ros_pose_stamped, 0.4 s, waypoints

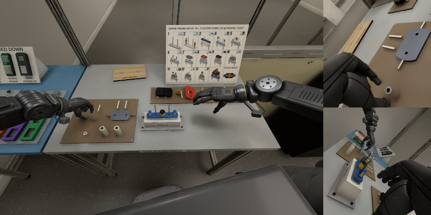R 389 -260 115, 16 39 -91, 36 83 42, 81, tips 13 -10 103, 18 89 104, 3 90 105, -11 90 102, -24 88 86. L 504 226 58, 0 0 -100, -80 60 0, 14, tips 13 -21 104, 13 -58 105, 5 -36 62, -8 -34 55, -18 -33 49. Base. Head -13 53. Camera 125 -17 534, 58 -13 -80, -23 -97 0
right_pose: {position: {x: 0.3893, y: -0.2602, z: 0.1149}, orientation: {x: 0.197, y: 0.956, z: 0.212, w: 0.042}}
right_gripper: {position: 0.0806}
right_thumb: {thumb_x: 0.0126, thumb_y: -0.0104, thumb_z: 0.1033}
right_index: {index_x: 0.0177, index_y: 0.0890, index_z: 0.1042}
right_middle: {middle_x: 0.0033, middle_y: 0.0897, middle_z: 0.1053}
right_ring: {ring_x: -0.0105, ring_y: 0.0899, ring_z: 0.1022}
right_little: {little_x: -0.0236, little_y: 0.0879, little_z: 0.0857}
left_pose: {position: {x: 0.5039, y: 0.2260, z: 0.0577}, orientation: {x: 0.448, y: -0.894, z: 0.001, w: 0.000}}
left_gripper: {position: 0.0136}
left_thumb: {thumb_x: 0.0129, thumb_y: -0.0209, thumb_z: 0.1045}
left_index: {index_x: 0.0129, index_y: -0.0580, index_z: 0.1051}
left_middle: {middle_x: 0.0054, middle_y: -0.0363, middle_z: 0.0622}
left_ring: {ring_x: -0.0081, ring_y: -0.0342, ring_z: 0.0552}
left_little: {little_x: -0.0182, little_y: -0.0332, little_z: 0.0494}
base: {forward: 0.0000, left: 0.0000, turn_left: 0.000}
head: {pan: -0.228, tilt: 0.931}

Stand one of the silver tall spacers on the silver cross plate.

right_pose: {position: {x: 0.3892, y: -0.2605, z: 0.1144}, orientation: {x: 0.197, y: 0.956, z: 0.212, w: 0.042}}
right_thumb: {thumb_x: 0.0125, thumb_y: -0.0103, thumb_z: 0.1033}
right_index: {index_x: 0.0178, index_y: 0.0890, index_z: 0.1043}
left_pose: {position: {x: 0.5058, y: 0.2204, z: 0.0484}, orientation: {x: 0.448, y: -0.894, z: 0.001, w: -0.001}}
left_gripper: {position: 0.0134}
left_thumb: {thumb_x: 0.0126, thumb_y: -0.0195, thumb_z: 0.1046}
left_index: {index_x: 0.0129, index_y: -0.0576, index_z: 0.1051}
left_middle: {middle_x: 0.0053, middle_y: -0.0364, middle_z: 0.0624}
left_little: {little_x: -0.0179, little_y: -0.0333, little_z: 0.0485}
base: {forward: 0.0002, left: -0.0002, turn_left: 0.001}
head: {pan: -0.227, tilt: 0.930}
